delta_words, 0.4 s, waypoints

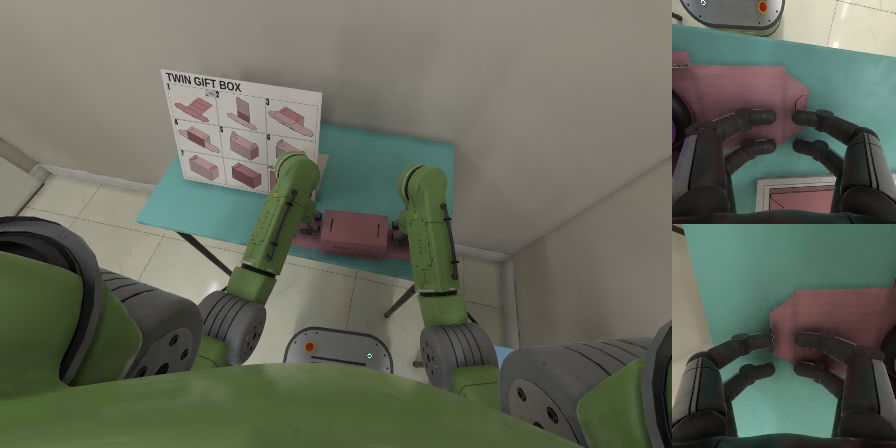R 221 692 309, 20 98 -2, -97 20 13, 20, tips 18 -18 131, 18 18 131, -18 18 131, -18 -18 131. L -109 696 352, -12 99 2, -98 -12 13, 14, tips 18 15 129, 18 -15 129, -18 -16 129, -18 18 130. Base. Camera 1515, 0 89 46, 100 0 0

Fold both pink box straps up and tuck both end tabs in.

R left 11 down 4 away 1 tipleft 4 open 4t500502499i500505503m500504502r500500500 L down 4 near 1 tipaway 0 open 12t500505503i500493504m500494504r500500500 B500500500
